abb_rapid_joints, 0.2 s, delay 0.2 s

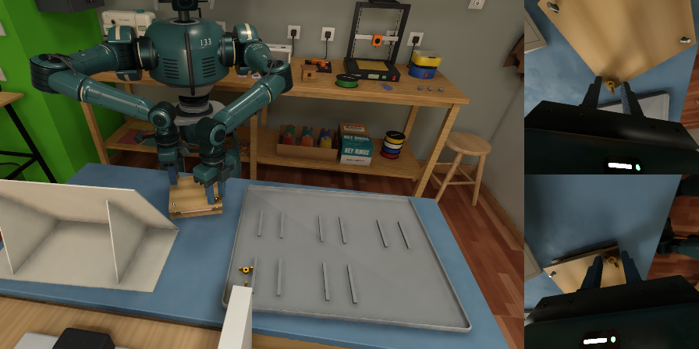R joints 97 28 -111 104 -88 72 170, 430 -90 52, 0 0 -100, -100 9 0, 34. L joints 90 7 -104 61 -84 78 -85, 553 27 55, 1 0 -100, -66 75 0, 34. Torso joints 373. Base. Camera 1225 -16 620, -78 21 -59, 24 97 3
T_ROB_R: MoveAbsJ [96.7,28.2,-110.7,103.5,-88.4,71.6,169.5], vmax, fine, tool0;
T_ROB_R: g_MoveTo 33.7;
T_ROB_L: MoveAbsJ [89.9,7.5,-103.6,61.5,-83.9,77.9,-85.3], vmax, fine, tool0;
T_ROB_L: g_MoveTo 34.4;
Set_torso [373.1];
Set_base [0.0,0.0,0.0];

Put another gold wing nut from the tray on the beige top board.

T_ROB_R: MoveAbsJ [97.7,28.6,-110.1,103.9,-88.0,72.3,170.1], vmax, fine, tool0;
T_ROB_R: g_MoveTo 34.4;
T_ROB_L: MoveAbsJ [90.9,8.0,-103.2,62.5,-83.6,78.7,-85.5], vmax, fine, tool0;
Set_base [0.1,0.2,0.0];
